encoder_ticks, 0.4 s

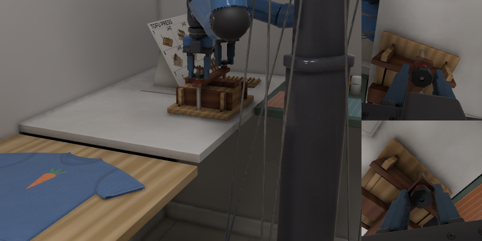R joints -38 9 95 0 -104 -150, 401 38 140, 0 0 -100, 14 -99 0, 42. L joints -7 -31 130 0 -99 151, 243 196 141, 0 1 -100, 59 81 1, 42. Torso joints 845. Base. Camera -1214 757 506, 90 -31 -32, -33 -94 -1
1612,2148,3124,2047,870,342,42,1964,1694,3532,2044,920,3768,42,845,0,0,2048

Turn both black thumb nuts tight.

1612,2148,3126,2047,868,348,0,1964,1694,3531,2044,921,3768,0,845,0,0,2048
